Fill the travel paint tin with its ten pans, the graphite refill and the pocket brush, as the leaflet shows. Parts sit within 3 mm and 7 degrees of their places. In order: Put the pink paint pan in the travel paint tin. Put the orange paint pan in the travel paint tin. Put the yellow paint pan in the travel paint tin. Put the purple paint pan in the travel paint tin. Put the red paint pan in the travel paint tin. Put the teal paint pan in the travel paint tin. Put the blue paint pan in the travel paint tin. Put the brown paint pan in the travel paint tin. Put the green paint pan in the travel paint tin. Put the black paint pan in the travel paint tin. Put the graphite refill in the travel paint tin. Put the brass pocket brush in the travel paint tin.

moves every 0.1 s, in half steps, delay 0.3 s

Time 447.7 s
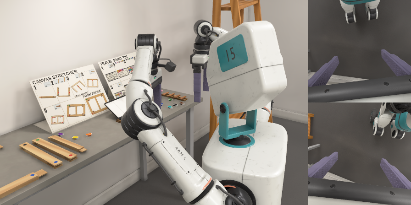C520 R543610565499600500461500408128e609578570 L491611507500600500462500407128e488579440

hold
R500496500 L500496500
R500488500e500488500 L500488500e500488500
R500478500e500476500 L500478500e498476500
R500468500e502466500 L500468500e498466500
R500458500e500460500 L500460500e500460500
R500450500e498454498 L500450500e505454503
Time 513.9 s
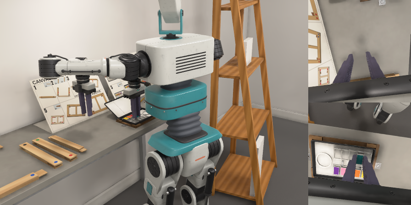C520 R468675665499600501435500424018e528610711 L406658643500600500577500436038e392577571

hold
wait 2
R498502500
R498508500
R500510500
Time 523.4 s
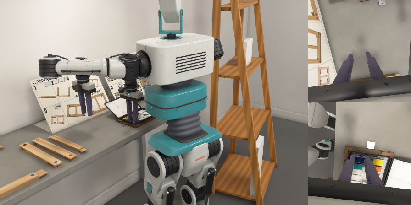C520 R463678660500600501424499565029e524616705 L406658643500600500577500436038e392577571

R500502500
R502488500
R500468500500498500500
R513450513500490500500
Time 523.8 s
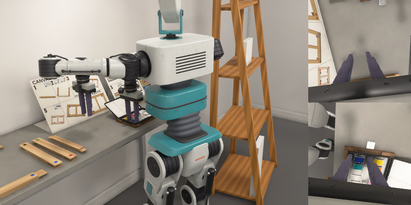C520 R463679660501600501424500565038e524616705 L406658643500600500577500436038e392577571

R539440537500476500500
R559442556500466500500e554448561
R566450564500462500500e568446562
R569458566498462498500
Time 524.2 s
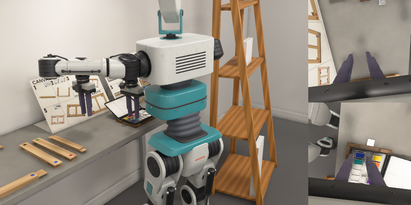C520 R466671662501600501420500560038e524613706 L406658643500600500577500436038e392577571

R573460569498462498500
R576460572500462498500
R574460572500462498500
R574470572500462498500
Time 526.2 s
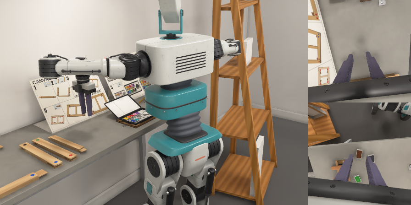C520 R534673730499600500420499440038e607594716 L406658643500600500577500436038e392577571

hold
hold
R500508498500500500495
R503518497
R505526497
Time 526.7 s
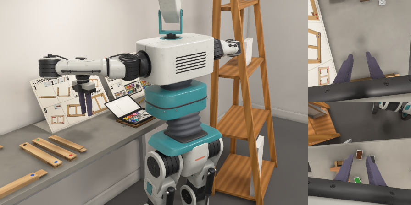C520 R534674730499600501420500441038e607595716 L406658643500600500577500436038e392577571

R504526499
R500522500
R500516500
R500508500
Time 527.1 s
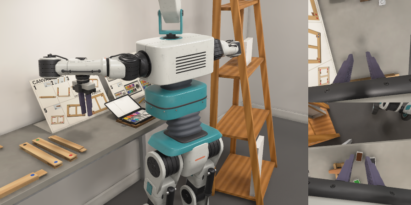C520 R535678729499600501420500441033e607596716 L406658643500600500577500436038e392577571

hold
hold
R500500500500500500481
hold
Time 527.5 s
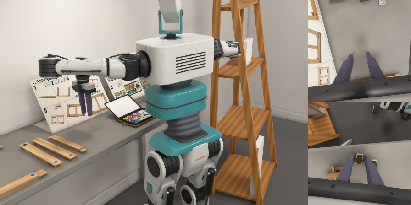C520 R535681729499600501420500441033e607597716 L406658643500600500577500436038e392577571

hold
hold
hold
hold
R500496500500500500495
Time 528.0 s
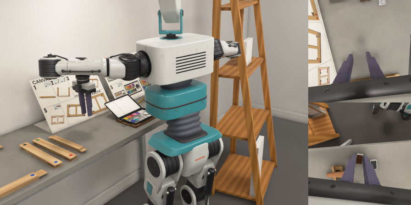C520 R535681729499600501420500441018e607597716 L406658643500600500577500436038e392577571

R500478502
R495460497
R471456473500496500500
R449464452500492500500
R460480467
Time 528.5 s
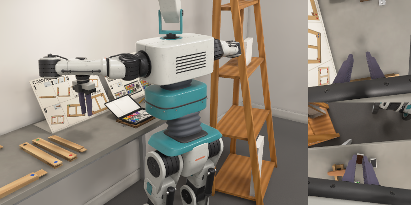C520 R535678729499600501420500441018e607596715 L406658643500600500577500436038e392577571

R486494489
hold
hold
R470498471500496500500
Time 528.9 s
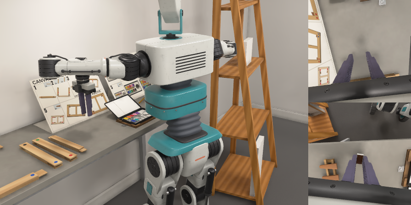C520 R527672722499600501422500438018e602597718 L406658643500600500577500436038e392577571

R437494441500494500500
R419492429500492498500
R417492429498492500500
R418492427498492502500
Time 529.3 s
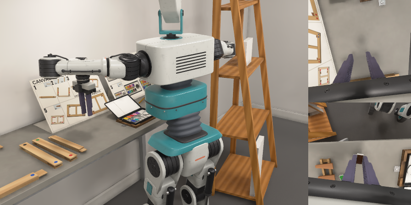C520 R523671718498600501423499436018e600598719 L406658643500600500577500436038e392577571

R418492425500492502500
R418494425500492500500
R418494425500492500500
R420494427500490502500
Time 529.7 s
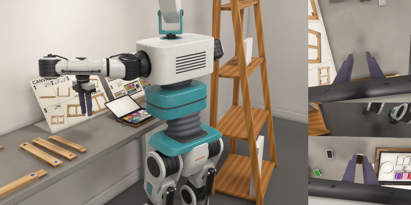C520 R505670702499600501427500432018e580603724 L406658643500600500577500436038e392577571

R423494430500492502500
R427498433500492502500
R434506438500492502500
R456528460500494502500
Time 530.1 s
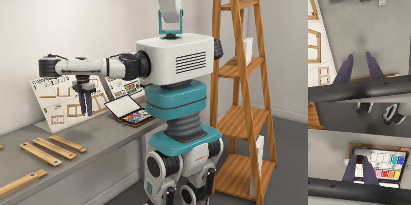C520 R488668686499600501431500427018e555607723 L406658643500600500577500436038e392577571

R479546483
R495542495498498502500
R500524500
R500510500
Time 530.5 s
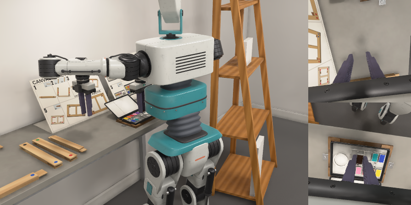C520 R476672675499600501435500424018e538609717 L406658643500600500577500436038e392577571

hold
R500500500
hold
hold
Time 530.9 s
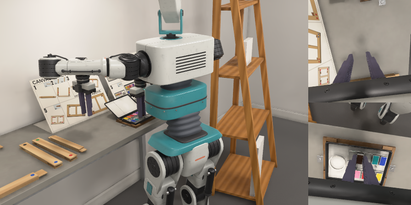C520 R476677675498600500435499424018e539612716 L406658643500600500577500436038e392577571

R502500498
R502502498
R502506500
R500510500
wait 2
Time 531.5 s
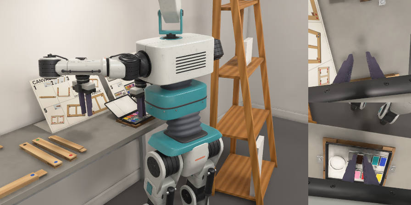C520 R476677675498600500435499424018e539612716 L406658643500600500577500436038e392577571

hold
R500500500500500500522
hold
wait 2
R500496500
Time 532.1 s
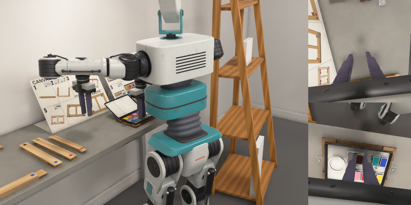C520 R476678675498600500435499424018e539613716 L406658643500600500577500436038e392577571

R500474498
R500448500500504500500
R505428505500516498500
R516422512500528498500
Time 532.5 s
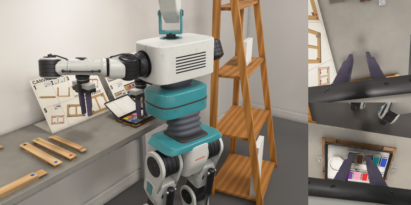C520 R476678675499600500435499424040e539613716 L406658643500600500577500436038e392577571

R538440525500534500500e531458527
R559464538500536500500e560462534
R574484547500536500500e583478531
R581494553500536500500e599490524
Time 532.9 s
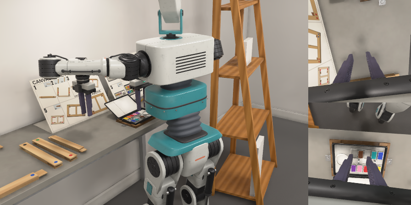C520 R477664676499600501427500432040e538606718 L406658643500600500577500436038e392577571

R583500559498536498500e607498515
R580502567498536498500e607494507
R569506577500536498500
R558508582500534498500
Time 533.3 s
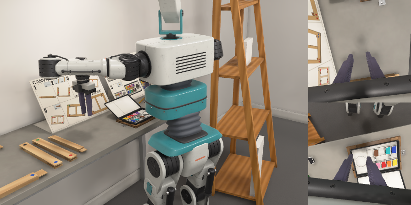C520 R492659685498600501411499454040e556601725 L406658643500600500577500436038e392577571

R541508593500534498500
R529508601500536498500
R524510606500536498500
R520510607502536500500
